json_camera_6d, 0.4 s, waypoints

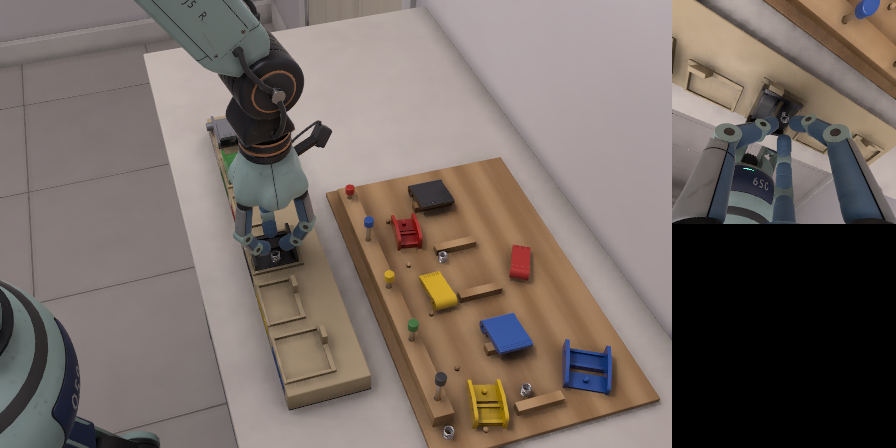R -80 17 972, 0 69 72, 29 69 -66, 15, tips 0 -16 146, 14 8 147, -13 8 146. Base. Camera 794, 0 -69 -73
{"arm": {"position": [-0.080, 0.017, 0.972], "rotation": [0.958, -0.206, 0.200, 0.288, 0.694, -0.660], "gripper": 0.015, "thumb": [0.000, -0.016, 0.146], "index": [0.014, 0.008, 0.147], "middle": [-0.013, 0.008, 0.146]}, "base": [0.000, 0.000, 0.000]}

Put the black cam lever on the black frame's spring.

{"arm": {"position": [-0.074, 0.011, 0.970], "rotation": [0.957, -0.209, 0.201, 0.290, 0.692, -0.661], "gripper": 0.033, "thumb": [0.000, -0.028, 0.147], "index": [0.024, 0.014, 0.146], "middle": [-0.024, 0.014, 0.146]}, "base": [0.000, 0.000, 0.000]}
